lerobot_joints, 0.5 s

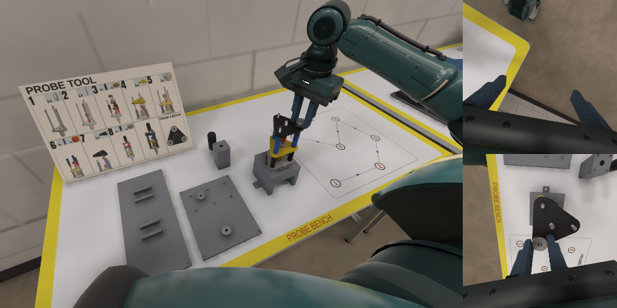R joints 60 69 -45 108 85 -109 108, 412 -374 1039, 0 0 -100, 96 27 0, 24. L joints 92 96 -98 136 -94 86 -123, 278 360 967, 0 -1 -100, -29 96 0, 110. Torso joints 427. Base. Head -26 46. Camera 102 -35 1356, 63 -30 -72, -43 -90 0
{"right_j1.pos": 60.2, "right_j2.pos": 69.4, "right_j3.pos": -45.3, "right_j4.pos": 107.6, "right_j5.pos": 85.0, "right_j6.pos": -108.5, "right_j7.pos": 107.7, "right_grip.pos": 22, "left_j1.pos": 91.6, "left_j2.pos": 96.2, "left_j3.pos": -97.7, "left_j4.pos": 136.2, "left_j5.pos": -94.3, "left_j6.pos": 85.7, "left_j7.pos": -123.0, "left_grip.pos": 100, "t1.pos": 426.6, "forward.pos": 0.0, "left.pos": 0.0, "turn_left.pos": 0.0, "pan.pos": -25.8, "tilt.pos": 45.7}

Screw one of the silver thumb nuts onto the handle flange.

{"right_j1.pos": 61.8, "right_j2.pos": 69.9, "right_j3.pos": -47.0, "right_j4.pos": 107.6, "right_j5.pos": 85.7, "right_j6.pos": -108.1, "right_j7.pos": 133.6, "right_grip.pos": 0, "left_j1.pos": 91.7, "left_j2.pos": 96.2, "left_j3.pos": -97.6, "left_j4.pos": 136.2, "left_j5.pos": -94.2, "left_j6.pos": 85.8, "left_j7.pos": -123.0, "left_grip.pos": 100, "t1.pos": 425.7, "forward.pos": 0.0, "left.pos": 0.0, "turn_left.pos": 0.0, "pan.pos": -25.8, "tilt.pos": 45.7}
